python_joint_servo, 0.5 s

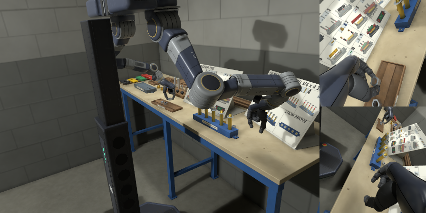R joints 84 50 -80 67 86 -90 -102, 376 -405 143, 0 -1 -100, 14 99 -1, 23, tips 16 20 124, 15 73 125, 7 43 74, -10 41 66, -21 39 60. L joints 97 49 -110 82 79 -42 -52, 405 340 74, 0 1 -100, -82 58 1, 10, tips 15 -30 124, 15 -65 126, 7 -44 67, -10 -41 60, -21 -40 55. Torso joints 809. Base. Camera -357 -979 595, 43 83 -35, 87 -48 -8
right.servo_j([1.469, 0.880, -1.393, 1.173, 1.500, -1.576, -1.786])
right.gripper.move(0.023)
right.move_thumb(0.016, 0.020, 0.124)
right.move_index(0.015, 0.073, 0.125)
right.move_middle(0.007, 0.043, 0.074)
right.move_ring(-0.010, 0.041, 0.066)
right.move_little(-0.021, 0.039, 0.060)
left.servo_j([1.686, 0.848, -1.928, 1.429, 1.377, -0.727, -0.911])
left.gripper.move(0.010)
left.move_thumb(0.015, -0.030, 0.124)
left.move_index(0.015, -0.065, 0.126)
left.move_middle(0.007, -0.044, 0.067)
left.move_ring(-0.010, -0.041, 0.060)
left.move_little(-0.021, -0.040, 0.055)
torso.move(0.809)
base.move(0.000, 0.000, 0.000)

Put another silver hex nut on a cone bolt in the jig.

right.servo_j([1.468, 0.880, -1.393, 1.171, 1.499, -1.574, -1.788])
left.servo_j([1.655, 0.933, -1.909, 1.613, 1.319, -0.798, -0.741])
left.gripper.move(0.000)
left.move_thumb(0.016, -0.034, 0.123)
left.move_index(0.016, -0.060, 0.125)
left.move_little(-0.022, -0.041, 0.054)
